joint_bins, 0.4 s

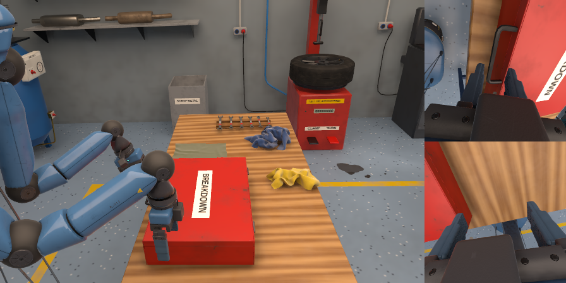R joints -30 30 84 0 -115 30, 529 48 228, 0 0 -100, 0 -100 0, 94. L joints 48 -13 125 14 -97 51, 335 418 158, 34 2 -94, 94 8 34, 34. Torso joints 832. Base. Camera 737 -565 834, -12 88 -45, 99 11 -4

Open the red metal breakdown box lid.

128 129 127 128 128 128 255 123 127 108 125 149 128 76 128 128 128 128
